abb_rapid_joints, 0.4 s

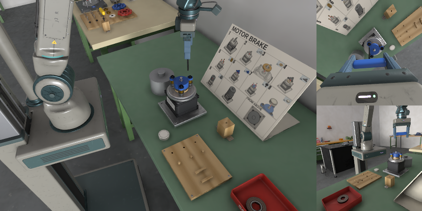R joints 7 17 11 101 -3 62 32, 532 18 292, 0 0 -100, -45 -89 0, 84. Torso joints 545. Base. Camera 247 -672 737, 15 70 -70, 95 -29 -8
MoveAbsJ [7.0,17.1,11.1,101.3,-3.4,62.1,32.2], vmax, fine, tool0;
g_MoveTo 84.1;
Set_torso [544.8];
Set_base [0.0,0.0,0.0];

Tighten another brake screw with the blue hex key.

MoveAbsJ [12.8,13.5,18.9,105.6,-4.5,62.1,-15.7], vmax, fine, tool0;
g_MoveTo 74.1;
Set_base [0.0,0.1,0.0];
